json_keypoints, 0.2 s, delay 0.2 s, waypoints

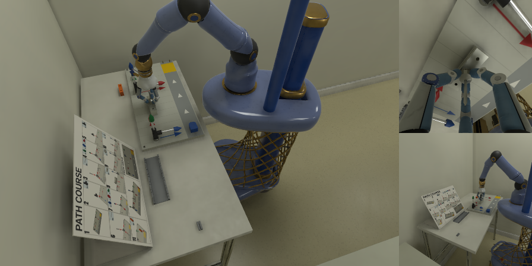R 472 61 68, 2 0 -100, -88 -47 -1, 19, tips 0 -17 146, 15 9 146, -15 9 146. Base. Camera 171 920 868, 5 -64 -77, -100 -7 -1
{"arm": {"points": [470.5, 61.4, 188.4, 489.6, 70.3, 68.7, 455.3, 52.1, 68.2], "thumb": [0.0, -17.3, 146.0], "index": [15.3, 8.7, 146.3], "middle": [-14.8, 9.3, 146.1]}, "base": [0.0, 0.0, 0.000]}

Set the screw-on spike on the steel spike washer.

{"arm": {"points": [469.3, 63.4, 188.3, 484.1, 63.0, 68.7, 460.2, 63.2, 68.1], "thumb": [0.0, -7.6, 141.4], "index": [2.1, 1.6, 139.3], "middle": [-2.9, -0.2, 139.2]}, "base": [-0.1, 0.3, 0.000]}
